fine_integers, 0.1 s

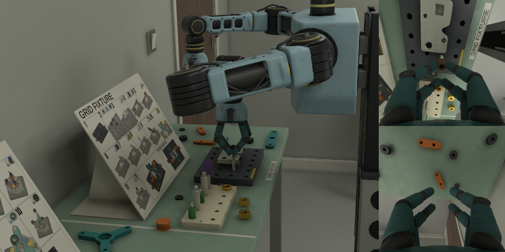R 469 -310 150, 0 0 -100, 100 10 0, 27, tips 19 -21 131, 19 22 131, -19 21 131, -19 -21 131. L 276 78 90, -1 0 -100, -100 -10 1, 11, tips 19 13 131, 19 -14 131, -19 -7 128, -19 5 128. Base. Camera 17 1439 596, 25 -92 -30, -97 -25 -5
46942,-31015,15033,-21097,-23249,43,2715,1857,-2149,13078,1857,2187,13078,-1857,2095,13079,-1857,-2086,13078,27587,7826,9005,23220,-21084,-64,1058,1859,1303,13120,1857,-1375,13083,-1857,-724,12826,-1857,541,12810,0,0,0

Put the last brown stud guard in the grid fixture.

46943,-31019,15031,-21103,-23256,55,2748,1857,-2186,13079,1857,2187,13086,-1857,2082,13097,-1857,-2027,13080,27631,7861,8982,23225,-21083,-68,0,1859,401,12802,1857,84,12490,-1857,-331,12649,-1857,138,12643,9,3,0
